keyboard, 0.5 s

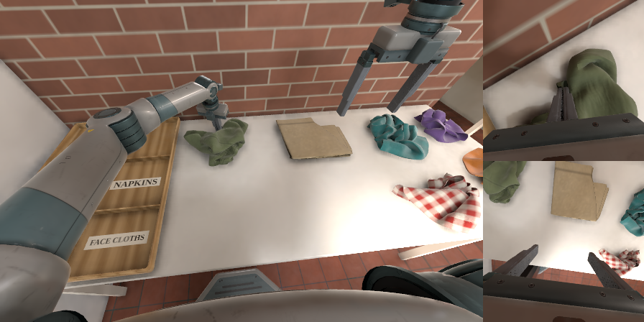R 320 257 382, 0 100 0, 99 0 11, 128. L -115 581 681, 7 97 24, 96 0 -27, 3. Base. Head -7 51. Camera 1400, 0 78 63, 100 0 0

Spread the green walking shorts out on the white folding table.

L> a2 r49 s18 i3 q1 l1
